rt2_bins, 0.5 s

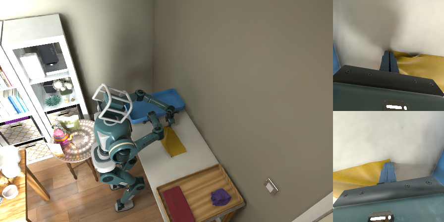R 422 161 775, 21 0 -98, -2 100 -1, 0. L 552 157 780, 0 0 -100, 2 -100 0, 2. Base. Camera -37 -1085 2451, 27 62 -73, 93 -36 4

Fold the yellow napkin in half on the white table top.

0 127 128 142 127 128 128 217 128 128 128 128 128 128 255 128 128 128
